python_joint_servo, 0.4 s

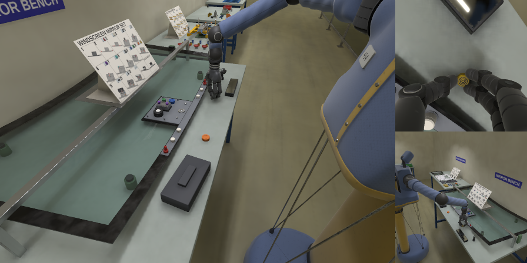R joints 92 75 -119 98 -63 -3 -17, 610 -654 22, 0 0 -100, -63 78 0, 11, tips 0 -18 176, 15 17 178, -15 15 177. Torso joints 829. Base. Camera 444 540 701, 17 -76 -63, -98 -22 0
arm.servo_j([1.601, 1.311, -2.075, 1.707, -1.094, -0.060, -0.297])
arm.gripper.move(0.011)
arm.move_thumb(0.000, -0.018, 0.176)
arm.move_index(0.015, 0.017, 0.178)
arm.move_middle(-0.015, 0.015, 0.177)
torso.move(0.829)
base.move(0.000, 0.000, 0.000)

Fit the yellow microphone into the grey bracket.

arm.servo_j([1.636, 1.311, -2.044, 1.738, -1.168, -0.053, -0.264])
arm.gripper.move(0.000)
arm.move_thumb(0.000, -0.013, 0.174)
arm.move_index(0.015, 0.011, 0.176)
arm.move_middle(-0.015, 0.013, 0.176)
